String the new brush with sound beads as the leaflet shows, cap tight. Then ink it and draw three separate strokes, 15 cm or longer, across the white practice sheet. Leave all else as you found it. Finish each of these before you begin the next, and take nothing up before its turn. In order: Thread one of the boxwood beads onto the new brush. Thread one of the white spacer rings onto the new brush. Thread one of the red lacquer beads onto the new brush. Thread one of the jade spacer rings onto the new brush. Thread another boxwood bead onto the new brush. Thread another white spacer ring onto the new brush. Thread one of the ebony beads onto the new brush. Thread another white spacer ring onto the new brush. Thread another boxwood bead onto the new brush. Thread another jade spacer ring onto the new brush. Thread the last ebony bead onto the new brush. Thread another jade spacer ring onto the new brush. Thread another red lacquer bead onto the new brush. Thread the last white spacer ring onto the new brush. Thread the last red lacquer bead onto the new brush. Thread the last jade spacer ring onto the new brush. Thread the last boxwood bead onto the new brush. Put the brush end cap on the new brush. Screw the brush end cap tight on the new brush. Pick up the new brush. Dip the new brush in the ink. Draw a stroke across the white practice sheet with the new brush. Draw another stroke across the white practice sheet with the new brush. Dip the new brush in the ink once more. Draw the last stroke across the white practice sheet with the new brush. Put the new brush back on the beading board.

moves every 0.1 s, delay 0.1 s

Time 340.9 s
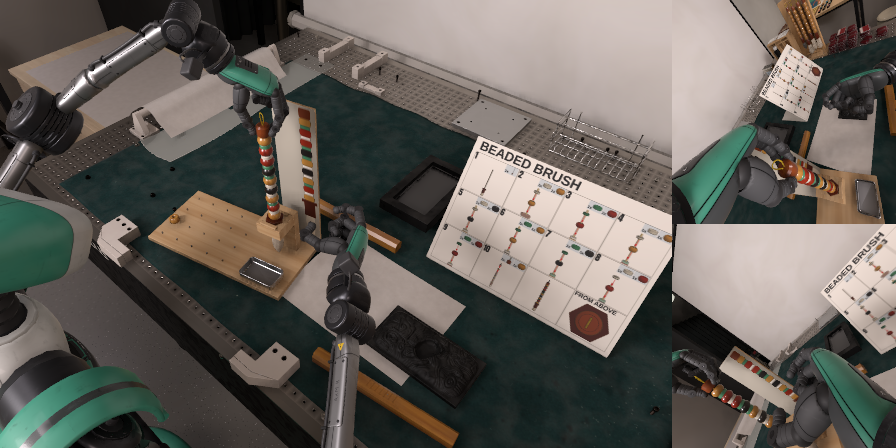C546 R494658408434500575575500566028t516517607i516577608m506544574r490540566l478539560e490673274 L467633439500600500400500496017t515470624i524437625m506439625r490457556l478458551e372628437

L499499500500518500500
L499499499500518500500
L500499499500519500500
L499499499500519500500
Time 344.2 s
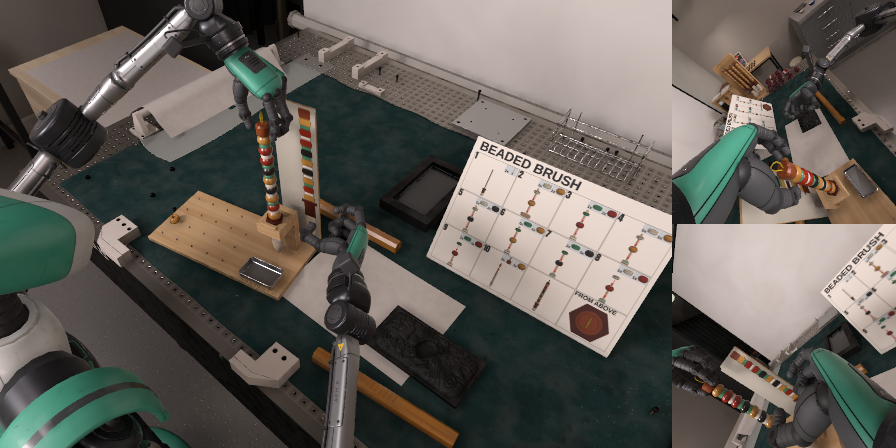C546 R494658408434500575575500566028t516517607i516577608m506544574r490540566l478539560e491674274 L467633439500600500410500544044t515483625i523424626m506424626r490460566l479461560e380630433

L500499500500482500500
L500499500500482500500
L500499500500481500500
L500499500500481500500
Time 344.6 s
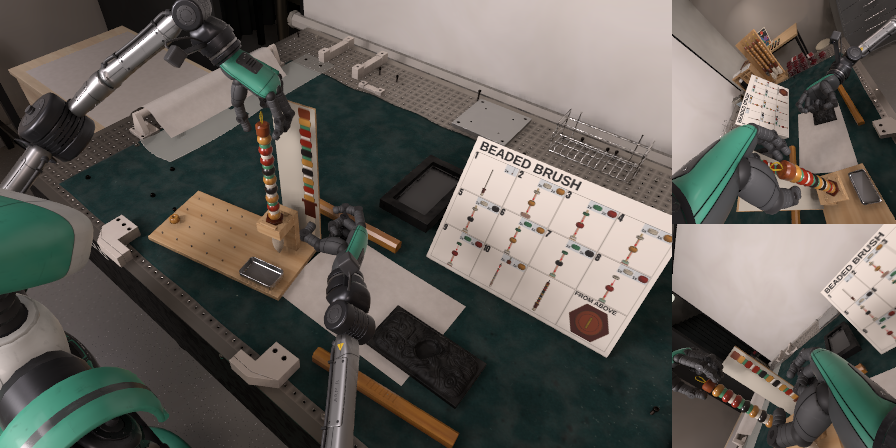C546 R494658408434500575575500566028t516517607i516577608m506544574r490540566l478539560e491674274 L467633439500600500402500519044t515483625i523424626m506424626r490460566l479461560e374630436

L499499499500482500500
L499499500500482500500
L500499500500481500500
L500500500500481500500e493491499
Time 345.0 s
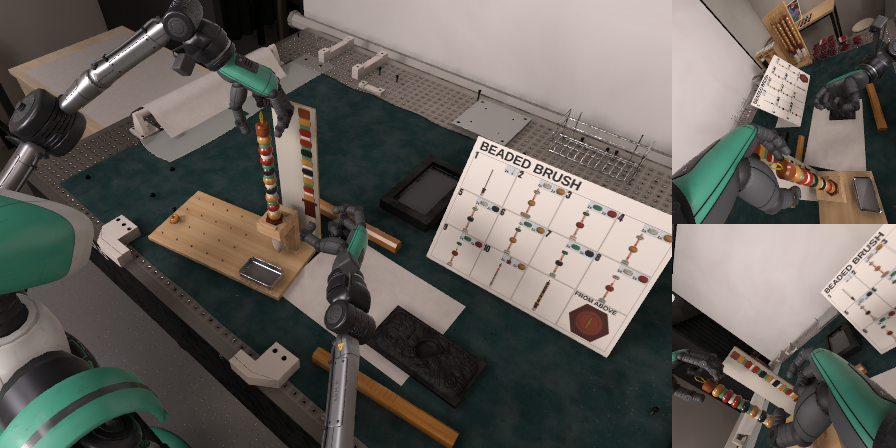C546 R494658408434500575575500566028t516517607i516577608m506544574r490540566l478539560e491674274 L467633439500600499400500496044t515483625i523424626m506424626r490460566l479461560e371628437

L500500500501482500500e493490498
L500499499501482500500e496491496
L500500499500482500500e499493495
L501500500500481500500
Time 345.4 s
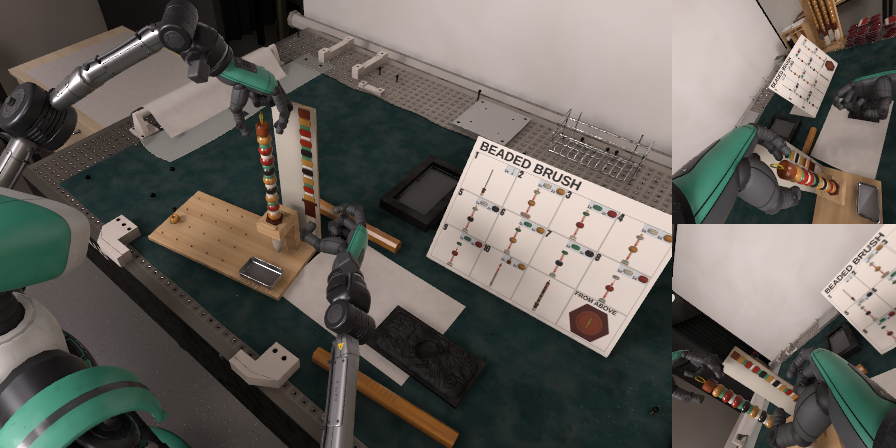C546 R493658407434500575575500566028t516517607i516577608m506544574r490540566l478539560e490674274 L467633439500600500406500466044t515483625i523424626m506424626r490460566l479461560e369624435

L500499501500481500500
L499499500500482500500
L499499499500482500500
L499500499501482500500
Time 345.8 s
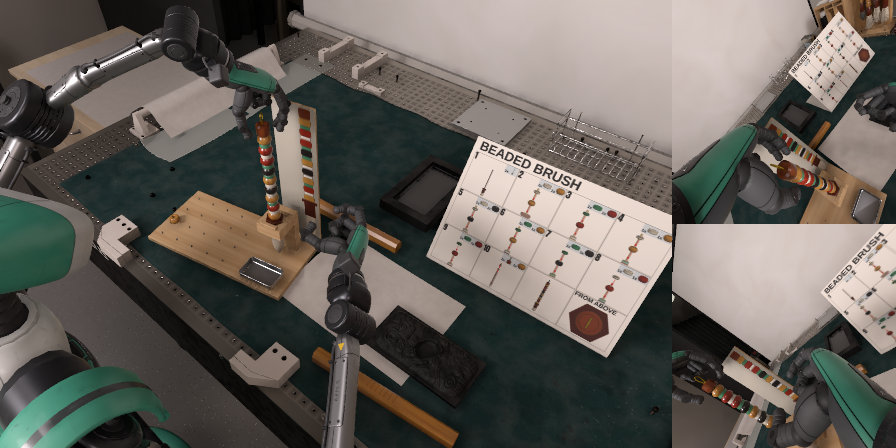C546 R494658407434500575575500566028t516517607i516577608m506544574r490540566l478539560e491673274 L467633439500600500418500442044t515483625i523424626m506424626r490460566l479461560e370621433

L500500499500482500500
L500499500500481500500
L500499500500481500500
L500499499500482500500e509491488
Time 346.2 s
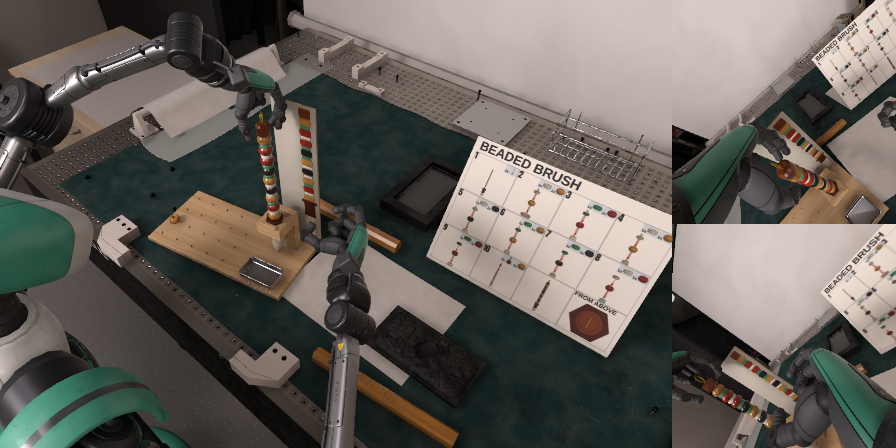C546 R494658408434500575575500566028t516517607i516577608m506544574r490540566l478539560e491674274 L467633439501600500434500425044t515483625i523424626m506424626r490460566l479461560e373619429

L500500499500482501500
L500500500501481501500
L500500500501481500500
L500500501500482500500
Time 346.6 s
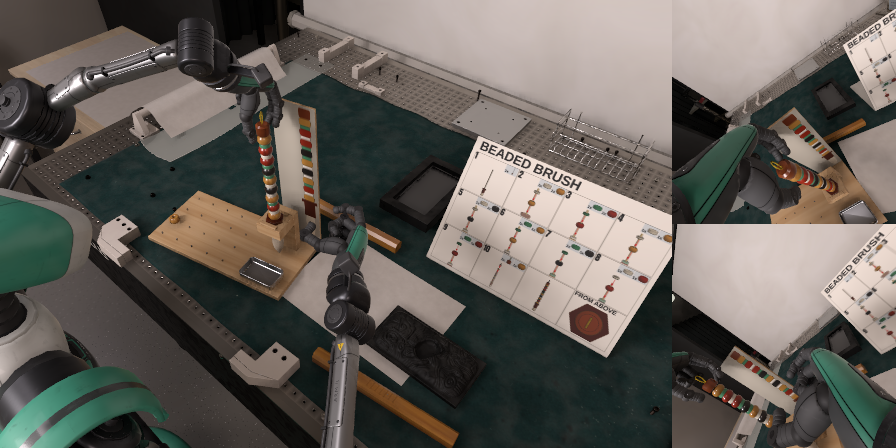C546 R494658407434500575575500566028t516517607i516577608m506544574r490540566l478539560e490673274 L467633439500600500460500408044t515483625i523424626m506424626r490460566l479461560e378616424

L499500501500482500500
L499500500500482500500
L500499500500482500500
L500499500500482501500
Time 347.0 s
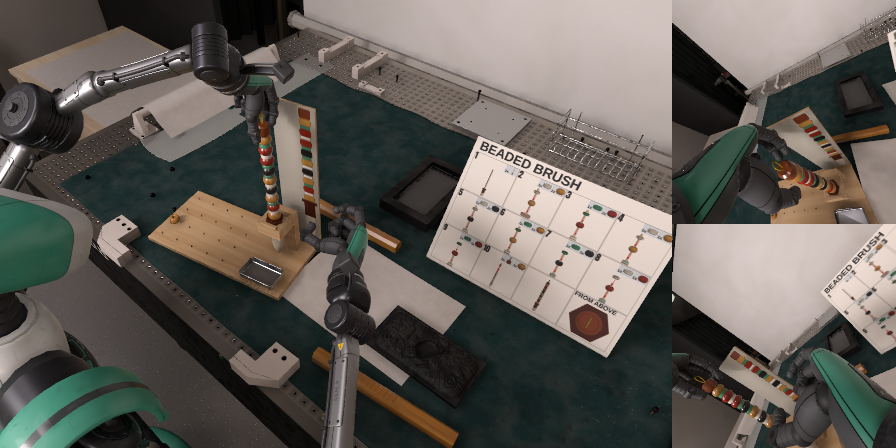C546 R494658408434500575575500566028t516517607i516577608m506544574r490540566l478539560e490673274 L467633439501600500485500401044t515483625i523424626m506424626r490460566l479461560e383616419

L500500500500481501500
L499500500500481500500
L499500500500482500500
L499500500501486500500
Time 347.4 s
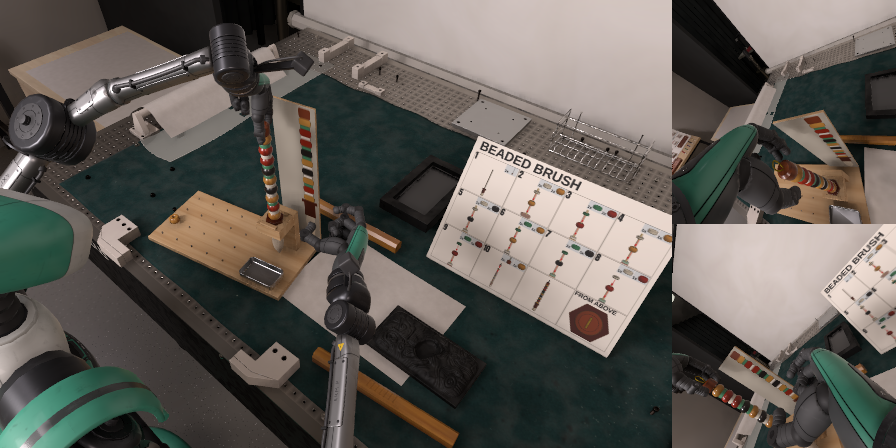C546 R494658407434500575575500566028t516517607i516577608m506544574r490540566l478539560e491673274 L467633439500600500508500400044t515483625i523424626m506424626r490460566l479461560e391618412

L500500499501489500500
hold
hold
hold
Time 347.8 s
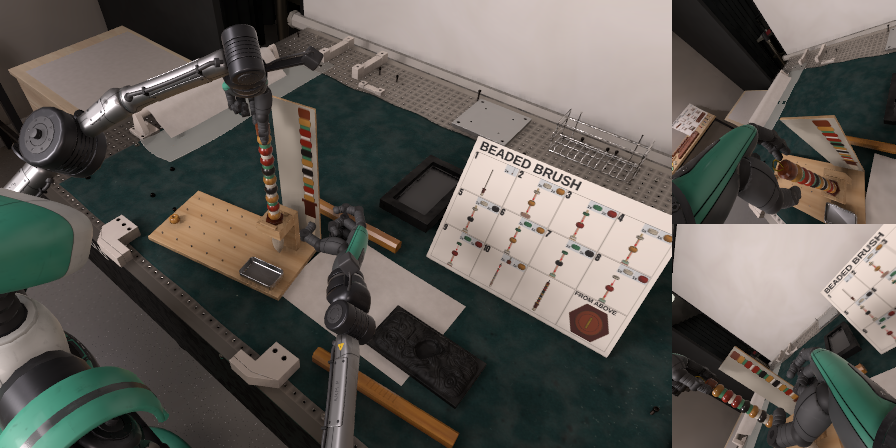C546 R494658407434500575575500566028t516517607i516577608m506544574r490540566l478539560e491673274 L467633439500600500521500402044t515483625i523424626m506424626r490460566l479461560e394619408

Lt500496500i500504500m500504500
Lt500494500i500506500m500506500
Lt500494500i500506500m500506500
Lt500495500i500506500m500506500
Lt500495500i500506500m500506500
